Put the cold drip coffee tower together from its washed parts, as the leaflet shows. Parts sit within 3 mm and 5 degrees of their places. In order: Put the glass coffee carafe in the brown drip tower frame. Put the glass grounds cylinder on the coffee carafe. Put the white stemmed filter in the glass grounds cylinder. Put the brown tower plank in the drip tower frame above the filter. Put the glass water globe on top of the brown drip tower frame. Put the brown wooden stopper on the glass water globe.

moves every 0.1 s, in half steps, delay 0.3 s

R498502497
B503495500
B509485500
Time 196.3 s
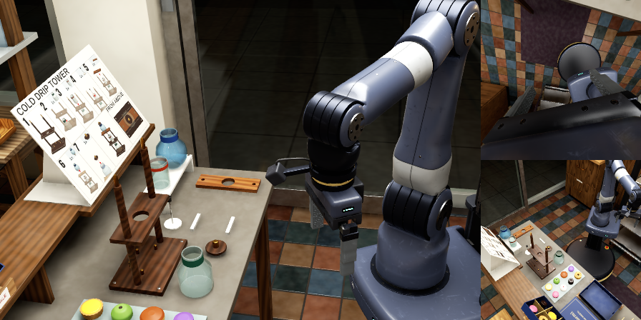C532 R525656440500600500474500597110e579589500

B515475500
B516473500
B511480500
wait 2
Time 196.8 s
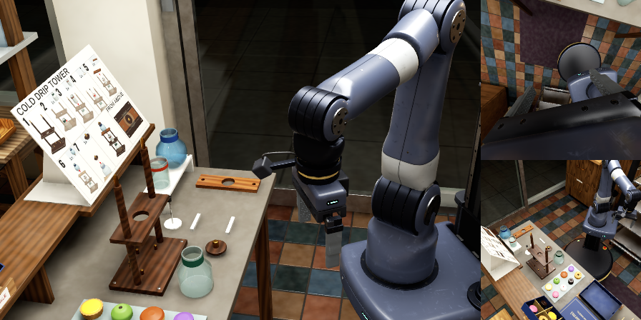C532 R517656448500600500474500597110e572589507

R506504491
hold
hold
hold
hold
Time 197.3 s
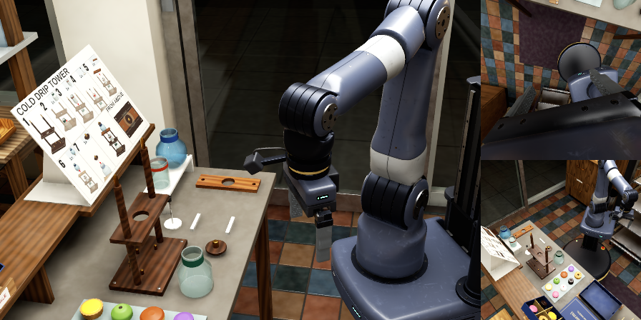C532 R516656449500600500474500597110e571589509

hold
R476514508498502507500
R452528519496502515500
R431542532495504524500
R422548539494506529468
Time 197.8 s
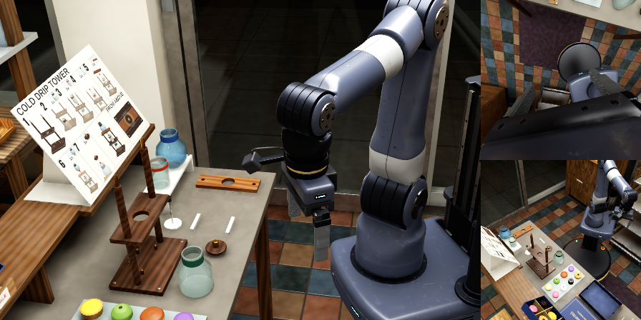C532 R514657450498600499474501597110e571589510

R418550547494506532500
R419550549494506532500
R424556555494506532500
R430560560494506532500
R439560566495506534500
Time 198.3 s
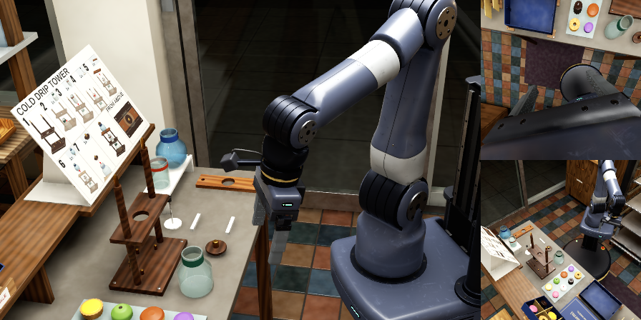C532 R492670462471595493479500598085e574589510

R450560570495506534500
R465562574495506534500
R479562571495506534500
R489556561497506530500
R493546548496506525500
